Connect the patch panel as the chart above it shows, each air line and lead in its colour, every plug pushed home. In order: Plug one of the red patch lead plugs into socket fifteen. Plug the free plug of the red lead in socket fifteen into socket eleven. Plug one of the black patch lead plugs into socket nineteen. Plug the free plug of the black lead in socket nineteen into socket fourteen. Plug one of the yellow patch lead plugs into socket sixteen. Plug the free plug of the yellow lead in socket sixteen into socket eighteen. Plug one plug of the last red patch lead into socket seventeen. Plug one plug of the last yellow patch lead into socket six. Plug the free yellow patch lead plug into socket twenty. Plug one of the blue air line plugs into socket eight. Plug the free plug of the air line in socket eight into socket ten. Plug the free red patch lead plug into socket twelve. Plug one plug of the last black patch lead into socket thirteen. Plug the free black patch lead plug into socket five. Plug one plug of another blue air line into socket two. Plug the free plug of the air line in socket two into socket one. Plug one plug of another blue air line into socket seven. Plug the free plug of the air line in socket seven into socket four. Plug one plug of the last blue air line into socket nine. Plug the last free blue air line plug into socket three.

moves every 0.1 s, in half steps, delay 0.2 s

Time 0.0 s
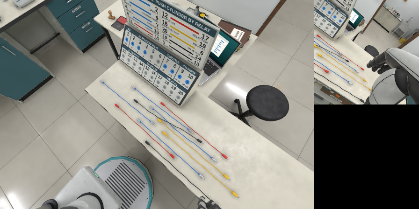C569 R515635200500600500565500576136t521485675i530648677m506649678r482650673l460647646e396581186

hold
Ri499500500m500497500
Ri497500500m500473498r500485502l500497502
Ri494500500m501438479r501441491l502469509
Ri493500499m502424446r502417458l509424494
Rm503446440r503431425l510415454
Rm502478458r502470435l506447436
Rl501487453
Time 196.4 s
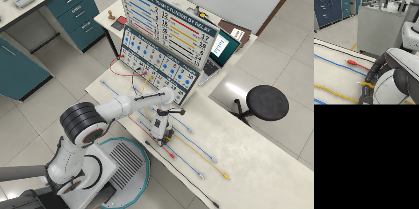C569 R504725275536589472438500421000t525552654i526580656m510564590r485561580l468559573e438603271

R499492498
hold
hold
R498482505501494504500
R494464511505488507500
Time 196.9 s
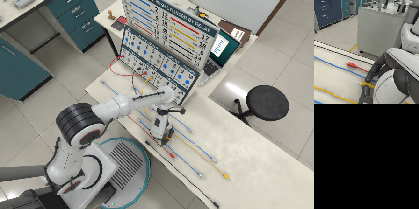C569 R504723275536589472438500421000t525552654i526580656m510564590r485561580l468560572e438602271

R490448519505482509500t501507497i501494497
R487444522504476511500t501508496i501492496
R487450527504474511500t502510495i502491495
R488458530502476510500t502511495i502490495
R489464532500476511500t502512494i502489494
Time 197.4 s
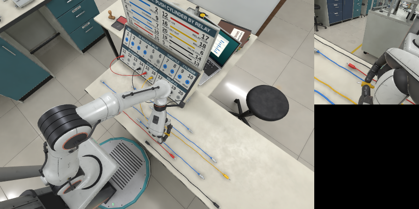C569 R502710282532593483455499411000t525552654i526580656m510564589r485561580l468560572e429595266

R488468535500474511500t502514493i502487493
R486472535500474511500
R488474537500474511500
R488476537500474511500
R486478535500474511500
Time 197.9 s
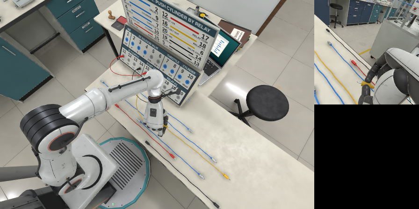C569 R498702292525596490478496402000t525553654i526580656m510564589r485561580l468560572e424592266

R487480537499474509500
R489480538499474509500
R487482539498476511500
R487484537498476511500
R487486539499474509500t501513494i502489494m500501499
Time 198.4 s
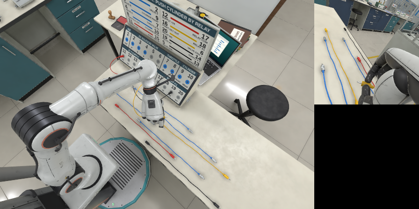C569 R495697302518598494501494400000t525553654i526580656m510564589r485561580l468560572e421591267

R489486538499474509500t501508497i501493497r500501499l501500499
R490488540499474509500t501506498i501495498
R491492542499474509500t501506497l501500500
R489494545499472509500
R491496544499472509500i501494497
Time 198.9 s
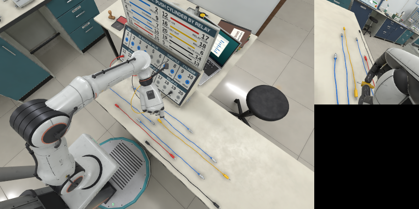C569 R491694315508600495529493404000t525552654i526580657m510565589r486562579l469560572e418592270

R494500545499474509500
R496506545497474508500
R499512548498472505500t501508496i501493496
R502518551498472505500t501507497i501493497
R503524552498472505500t501509496i501492496
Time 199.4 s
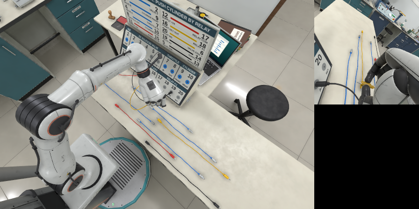C569 R490695327502600493551493414000t525552654i526580657m510565589r486562579l469560572e418594274

R504528556498474505500t501510495i502491495
R506532555497474503500t501512495i502489495
R507534553499474503500t502513494i503488494
R505526541501478502500t502515493i503487493
R504516526500486500500
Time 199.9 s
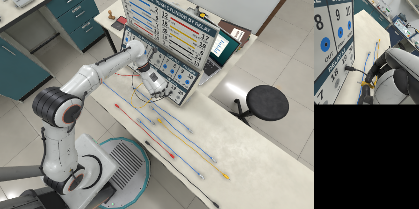C569 R491704344499599488573493432000t525553654i526580656m510565589r486562579l469560572e420602285

R502506512502494499500i501486493
R501500502t502513494i501488494
Rt501509496i500492496
Rt501507497i501494498
Ri501494497
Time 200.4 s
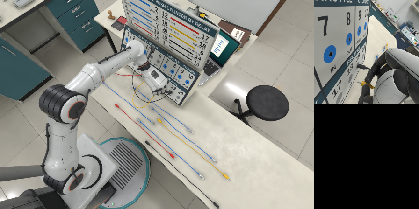C569 R492706348499599488577493437000t525553654i526580657m510565589r486562579l469560572e420604287

hold
hold
R501498497
hold
hold
hold
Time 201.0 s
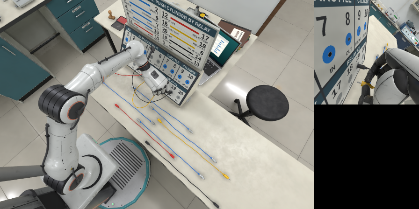C569 R492706348499599488577493437000t525553655i526580657m510565589r486562579l469560572e420604287

R503498501500498500500
R506500504
R508504505497498499500
R511506506
R508502505
R506500504
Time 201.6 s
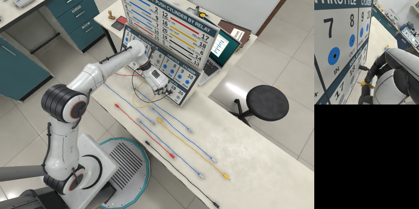C569 R494707349500599487578492438000t525553655i526580657m510565589r486562579l469560572e421606289

hold
hold
hold
Rt501508496i501492496m500499501
Rt502511495i502490495
R502500499t502511494
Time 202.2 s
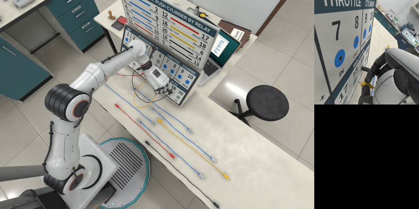C569 R494708350500599487578492438000t525553655i526580657m510564589r486562579l469560572e422607289

Rt502512494i502489494
R502500499
R502500499i501489495
R503500501
R503500501
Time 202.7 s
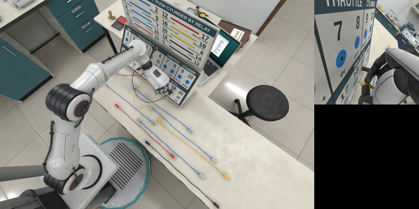C569 R495708350500599487578492438000t525553654i526580657m510564589r486562579l469560572e422607290

R502500499
R502502499
hold
R502500499
hold
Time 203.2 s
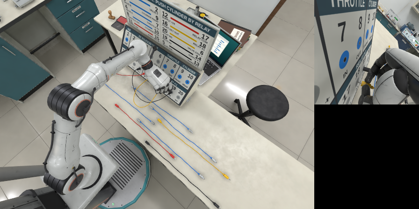C569 R495709351500599487578492438000t525553655i526580657m510564589r486562579l469560572e422608290

hold
hold
R502498499
R503498501
R503498501t502513494i502488494
R501498504t503515492i503486492
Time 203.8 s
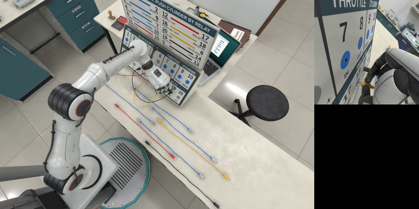C569 R496709351500599487578492438000t525553655i526580657m510564589r486562579l469560572e423609291

Rt503518491i503484491
R503500503t504520489i504482489
R503500503t504522488i504480488
R503500503t505524486i505478486
R503500501
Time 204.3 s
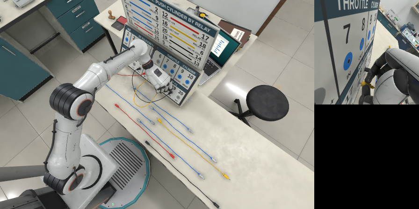C569 R496709352500599487578492438000t525553655i526580657m510564589r486562579l469560572e423610291

R503502503
R503502503
R504502505
R504504505500498500500
R504504505
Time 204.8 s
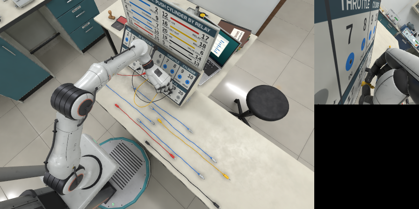C569 R497709353500599487578492438000t524553655i526580657m510564589r486562579l469560572e423610292

R504504505
R505506507
hold
R504506505
R504506505
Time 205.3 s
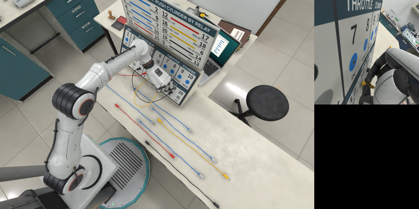C569 R497710353500599487578492438000t524554655i526580657m510564589r486562579l469560572e424611293

R504506505
hold
Rt504523487i505477486
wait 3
R503504503
R501504502
R500502500
R499500498
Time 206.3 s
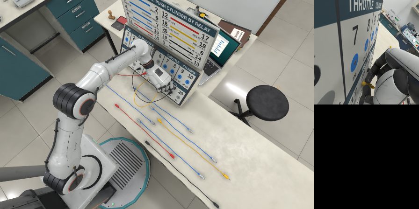C569 R497710354500599487578492438000t523554654i526580657m510564589r486562579l469560572e424611293

R499498496
R498498494
Rt504522488i505478487m500501499
Rt503518491i504482490m500501498r500501499l500500499
R499498496t502516492i503484491
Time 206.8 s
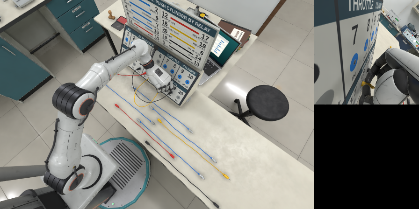C569 R497710353500599487579492439000t524553655i526580657m510564589r486562579l469560572e423611292

Rt503518490i504482489l501500500
Rt503521489i504480488m500500501r500499500
Rt503523487i505478486
Rt503524486i505477485
Rt503522488i504479487
Rt502517491i503483490
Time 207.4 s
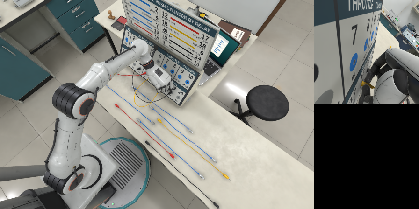C569 R497710353500599487579492439000t525553655i526580657m510565589r486561579l469560571e423611292

Rt501506497i501494497
Rt500499500i500501500
Rt500499500
Rt500498500i500502500
Rt500498500i500502500
Rt499494500i499506500m500499502r500499502l500499502
Rt499494500i499506500m500499508l501496504
Rt500496500r500497509l500498505
Rt501500500i500501500m499500508r500498505l501498508
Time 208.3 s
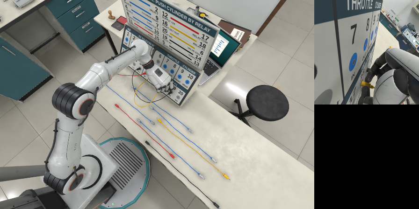C569 R497710353500599487579492439006t524548655i525585657m510564590r486561580l469559573e423611292

Rt500501500m499499508r500498509l501499507
Rt500501500i500499500m500500503r500499507l501500504
Rm500500503r500499506l501500502
Ri500499499m500500503l500500502
R499498498m500500503
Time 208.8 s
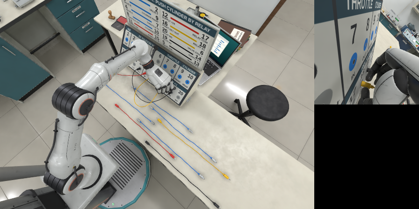C569 R497710353500599487579492439008t524546655i525588657m509562601r486557591l469556582e423610292

R499494498m500500502l500500502
R496478495m500500502
R490460491
R485442484500502500500
R484438474500506500500
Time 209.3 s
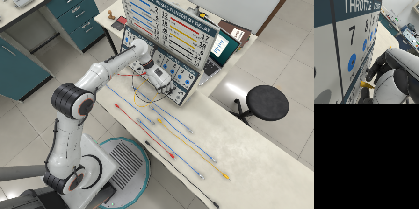C569 R497708353500599487579492439007t524546655i525587656m509562604r486557593l469556584e423610292

R488448457501514497500
R492460441503524497500
R499474436505528496500
R501480435503528497500
R503486437504528499500
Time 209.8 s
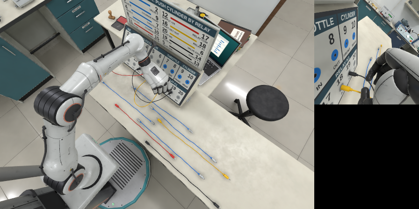C569 R493694343501599490570492429007t524546655i525587656m509562605r486557593l469556585e419599282

R503490437504528499500
R503490437503528497500
R504492438502528495500
R504496438502528495500
R504498438502528495500
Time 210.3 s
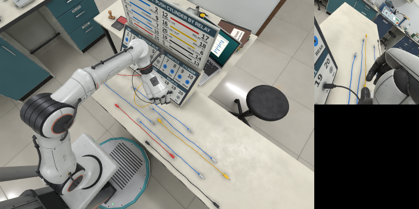C569 R494691328502600494551494414007t524546655i525587656m509562605r486557593l469556585e419594275

R507500440502528495500
R506502438500528494500
R507504440500526494500
R505506440501526491500
R507510440501528491500
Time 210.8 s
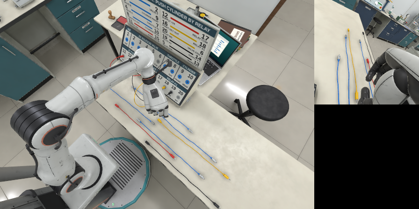C569 R495691312507600496526494404007t524546655i525587656m509562605r486557593l469556585e419591268

R509512441501528491500
R510512443499526492500
R509514441498526490500
R509516441498526490500
R510518443498526490500
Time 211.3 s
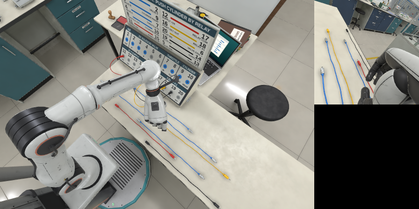C569 R498694296514599495500495400007t524546655i525587656m509562605r486557593l469556585e421589263

R511518444498526488500
R510520443498526488500
R510522443498524488500
R511522444498524488500
R511522444498526488500
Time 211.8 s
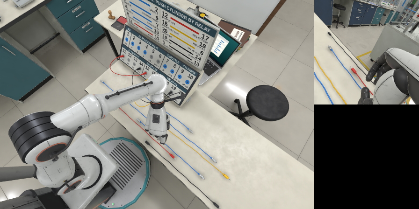C569 R502700278524597489473495404007t524546655i525587656m509562605r486557593l469556585e424589259

R513524446498526488500
R511528444498526488500
R511530444498526488500
R511534444498524488500
R511540446500522489500
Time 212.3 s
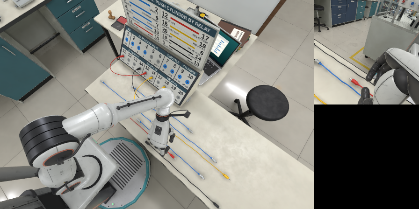C569 R505707262531593480449498414007t524546655i525587656m509562605r486557593l469556585e430591258

R508552459499518492500
R504562473500514494500
R502552489
R500534496
R497514499
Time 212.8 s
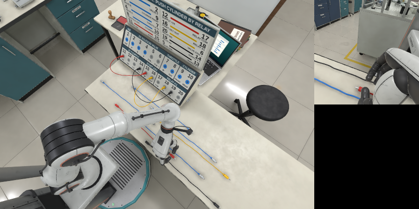C569 R508721251534590473435502424007t524546655i525587656m509562605r486557593l469556585e439597258

R497502499500500500500
hold
hold
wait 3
R497500499
hold
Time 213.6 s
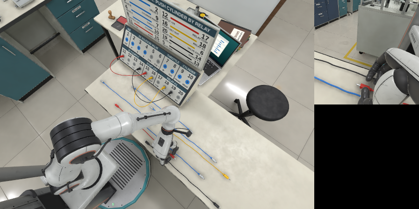C569 R508724251534590473435502424007t524546655i525587656m509562605r486557593l469556585e440597259

R498498501
R498498501
hold
R499500498
R499502498
R499504498500502500500
R501504497500504500500
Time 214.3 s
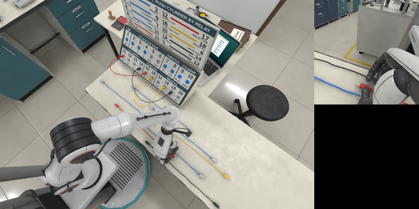C569 R508725251534590473435502424007t524546655i525587656m509562605r486557593l469556585e440598259

R500504496500504500500
R498504494500504500500
R496504495500506500500
R496504495498506501500
R496502495498504501500
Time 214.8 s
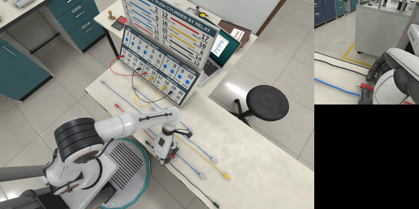C569 R508726250533590471432502427007t524546655i525587656m509562605r486557593l469556585e441599259

R497502497
R497500499500502500500
hold
hold
hold
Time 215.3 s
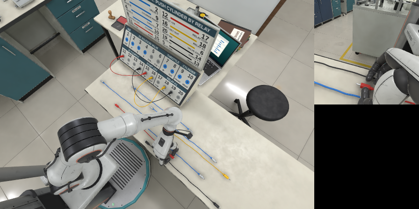C569 R507727250532590470430501429007t524546655i525587656m509562605r486557593l469556585e442600260

R499500498500496500500t500501499i500499499
R499500498500494500500t501506498i501494498m500500497r500501498l501500498
R497500499t500502499i500498499m499500500r499500500l501500500
Rt501506498i501494498m500500498r500500498l501500498
Rt499498501i499501501m500500502r500500501l500499501
Rr500500501
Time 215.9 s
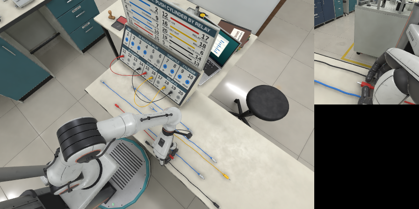C569 R507727250532590470432500427002t525550654i526584655m509562604r486557593l470556584e442599260

hold
Ri500501501
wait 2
R499500498
hold
R500502500
hold
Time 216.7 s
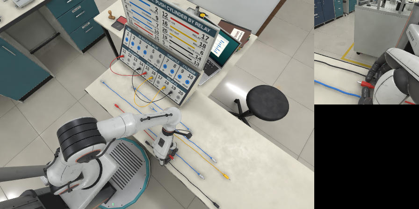C569 R507728250532590470432500427004t524548654i525586657m509562605r486557593l470555584e442600260

hold
R497502499
Rt500499501
Ri499500500
Rt500499501
hold
Rt500502500i500497500
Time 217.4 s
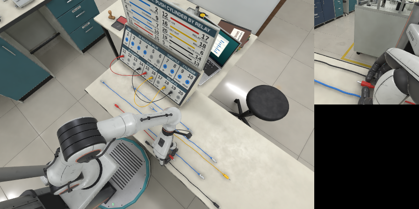C569 R507728250532590470432501427004t524548654i525585657m509562605r486557593l470555584e442600260

Rt500505500i501495500
R499500498
Ri501495500
Rt500501499i500498499
R499502498t500503498i500496498m500500497r500501497l501501497
Rt501506497i501493496m500499495r500500496l501501496
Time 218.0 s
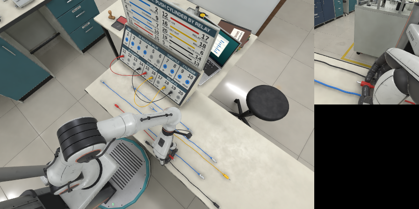C569 R507728250532590470432500427000t525551655i526582657m509562605r486557593l470555584e442600260

Rt500505498i501494497r500500496
Rt500506498m500500495r500500496l501501496
Rm500500495r500500496
Rr500501496l501501497
Rm500500496r500501496l500501497
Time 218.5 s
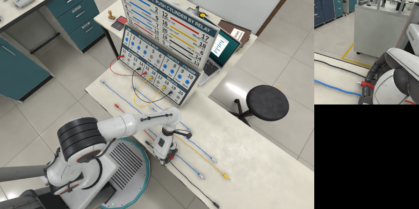C569 R507728250532590470432500427000t525552654i526581656m509562599r486557588l470557579e442600260

Rm500500496r500501496l500501497
R499498498t501507497i501493497m500500496r500501496l500501497
R499494498t501512495i502489494m500501497r499502498l500501498
R497490499i502488494m500502498r499502498l500501498
R497484499t501508497i502492496m500502498r499502498
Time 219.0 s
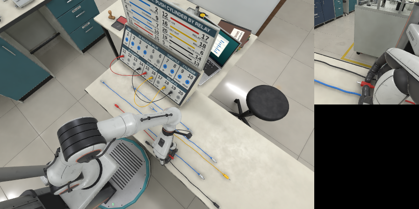C569 R508727250532590470432500427000t525552654i526580656m509561592r486558582l470558574e442599260

R498482501t501506498i501494498m500502498
R500482500i501494497r500502498l500500499
R499482498m500500499r500501499
R497488499t501506497
hold
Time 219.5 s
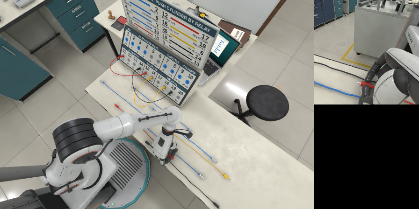C569 R507724250532590471432501427000t524552654i526580657m509564589r486561580l469559573e440598259

hold
R499498498
R498496501
R495484504499496498500
R490468512499494498500
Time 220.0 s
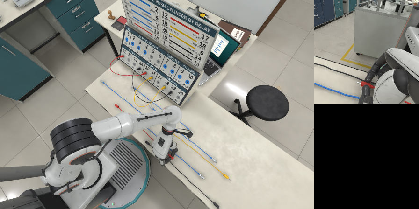C569 R507723250532590470432500427000t524552654i526580656m509564589r486561579l469559572e440597259

R484450519497492497500
R483440524496490495500i502493496
R483440528497488497500
R483442528497488497500t501508496i502492496
R483442534497486497500t501510495i501490495
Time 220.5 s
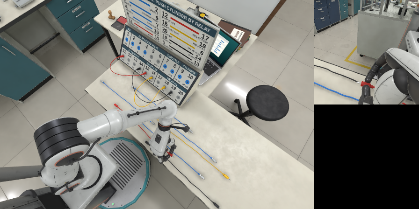C569 R504711255537588471438501422000t524552654i526580656m509564589r486561579l469559572e430591257

R483446539497484499500t501511495i501489495
R482450541498482501500t502512494i502488494
R480454544498482501500t502514493i503487493
R482456548500480500500
R483458550500480500500t502515493i502486493
